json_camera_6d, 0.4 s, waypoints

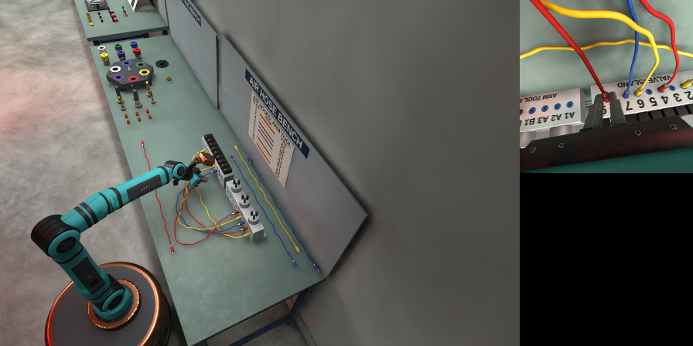R -294 32 1705, 48 21 85, -56 -67 48, 13. Base. Camera 1450, 9 -63 -77
{"arm": {"position": [-0.294, 0.032, 1.705], "rotation": [-0.672, 0.710, 0.209, -0.560, -0.672, 0.484], "gripper": 0.013}, "base": [0.000, 0.000, 0.000]}

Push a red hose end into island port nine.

{"arm": {"position": [-0.252, 0.042, 1.730], "rotation": [-0.721, 0.642, 0.260, -0.446, -0.718, 0.535], "gripper": 0.000}, "base": [0.000, -0.001, 0.000]}
